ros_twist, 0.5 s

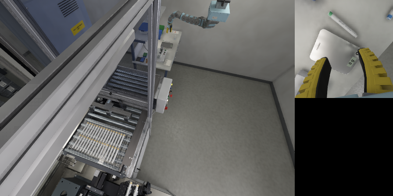R 407 593 207, 0 0 -100, 72 -69 0, 56. Base. Camera -1783 293 1379, 51 17 -84, 31 -95 0

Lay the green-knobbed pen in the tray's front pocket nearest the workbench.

twist: {linear: {x: 0.046, y: 0.022, z: -0.011}, angular: {x: 0.00, y: 0.00, z: 0.64}}
gripper: {position: 0.046}
cmd_vel: {linear: {x: 0.000, y: 0.000}, angular: {z: 0.000}}
